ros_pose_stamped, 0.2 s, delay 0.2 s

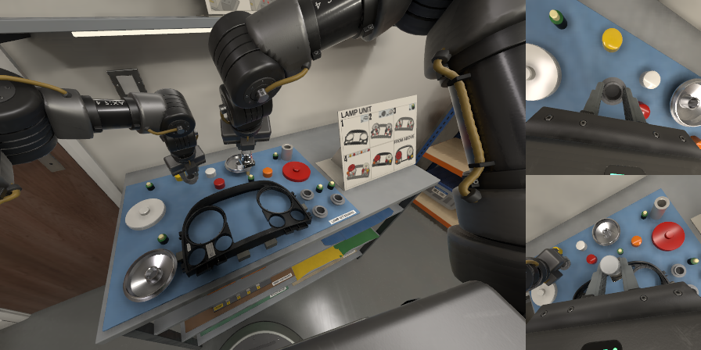R 560 -79 238, 58 -5 -81, -9 -100 0, 25. L 648 121 84, 31 14 -94, 42 -91 1, 34. Base. Head -14 43. Camera 132 -21 520, 71 -18 -68, -25 -97 0
right_pose: {position: {x: 0.5599, y: -0.0789, z: 0.2380}, orientation: {x: 0.951, y: -0.043, z: 0.307, w: 0.011}}
right_gripper: {position: 0.0246}
left_pose: {position: {x: 0.6479, y: 0.1212, z: 0.0845}, orientation: {x: -0.961, y: -0.214, z: -0.171, w: 0.034}}
left_gripper: {position: 0.0341}
base: {forward: 0.0000, left: 0.0000, turn_left: 0.000}
head: {pan: -0.249, tilt: 0.749}

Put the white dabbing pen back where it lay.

right_pose: {position: {x: 0.6334, y: -0.1618, z: 0.2402}, orientation: {x: 0.950, y: -0.043, z: 0.310, w: 0.012}}
right_gripper: {position: 0.0000}
left_pose: {position: {x: 0.5750, y: 0.0987, z: 0.1091}, orientation: {x: -0.962, y: -0.217, z: -0.167, w: 0.019}}
left_gripper: {position: 0.0000}
head: {pan: -0.250, tilt: 0.748}
